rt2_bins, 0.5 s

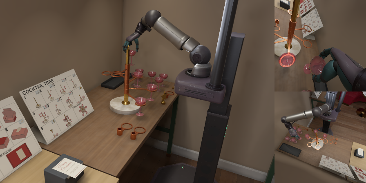R 596 -233 330, 0 0 -100, 60 80 0, 68, tips 15 4 125, 24 87 126, 6 87 125, -10 43 55, -22 42 51. Base. Camera -151 1326 775, 37 -84 -41, -90 -42 6

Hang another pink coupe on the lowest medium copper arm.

0 139 192 137 128 128 140 113 128 128 128 128 128 128 128 128 128 128 128 128 128 128 128 128 128 128
